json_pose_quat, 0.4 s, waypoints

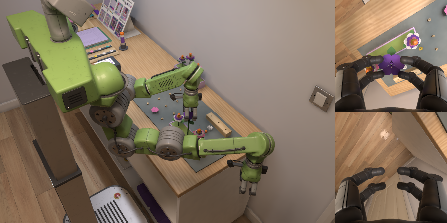R 444 -554 165, 0 0 -100, 72 69 0, 24, tips 19 -20 130, 18 20 131, -18 20 130, -18 -20 130. L 480 -141 197, 0 0 -100, 53 85 0, 31, tips 18 24 130, 18 -23 130, -18 -22 130, -18 23 130. Base. Camera -178 -898 1180, 42 59 -69, 82 -57 0
{"right": {"position": [0.444, -0.554, 0.165], "rotation": [0.000, -0.392, -0.920, 0.001], "gripper": 0.024, "thumb": [0.019, -0.020, 0.130], "index": [0.018, 0.020, 0.131], "middle": [-0.018, 0.020, 0.130], "ring": [-0.018, -0.020, 0.130]}, "left": {"position": [0.480, -0.141, 0.197], "rotation": [0.001, -0.278, -0.961, -0.002], "gripper": 0.031, "thumb": [0.018, 0.024, 0.130], "index": [0.018, -0.023, 0.130], "middle": [-0.018, -0.022, 0.130], "ring": [-0.018, 0.023, 0.130]}, "base": [0.000, 0.000, 0.000]}

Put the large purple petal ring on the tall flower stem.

{"right": {"position": [0.444, -0.553, 0.165], "thumb": [0.019, -0.019, 0.130], "index": [0.018, 0.019, 0.131]}, "left": {"position": [0.480, -0.142, 0.195], "gripper": 0.017, "thumb": [0.018, 0.022, 0.129], "index": [0.018, -0.020, 0.129], "middle": [-0.018, -0.020, 0.129], "ring": [-0.018, 0.021, 0.129]}}
